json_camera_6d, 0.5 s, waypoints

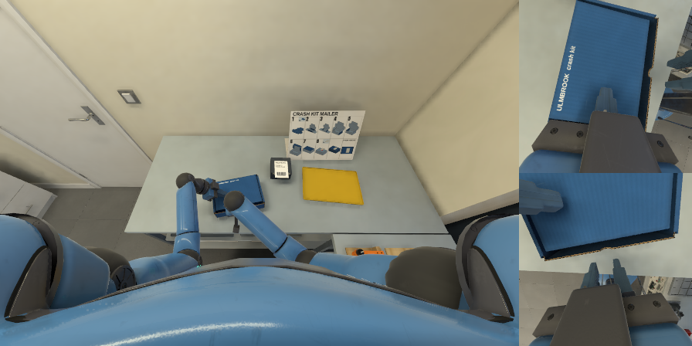R -96 188 822, -3 39 92, 98 -19 11, 28. L -182 109 886, 55 33 77, 23 83 -51, 0. Base. Head 0 58. Camera 905, 0 -53 -85
{"right": {"position": [-0.096, 0.188, 0.822], "rotation": [-0.216, -0.901, 0.377, 0.976, -0.187, 0.113], "gripper": 0.028}, "left": {"position": [-0.182, 0.109, 0.886], "rotation": [0.806, -0.456, -0.377, 0.229, 0.828, -0.512], "gripper": 0.000}, "base": [0.000, 0.000, 0.000], "head": [0.000, 1.013]}

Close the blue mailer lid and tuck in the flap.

{"right": {"position": [-0.084, 0.186, 0.821], "rotation": [-0.277, -0.911, 0.304, 0.956, -0.231, 0.179], "gripper": 0.028}, "left": {"position": [-0.182, 0.106, 0.881], "rotation": [0.807, -0.459, -0.373, 0.229, 0.824, -0.518], "gripper": 0.000}, "base": [0.000, 0.000, 0.000], "head": [0.001, 1.013]}
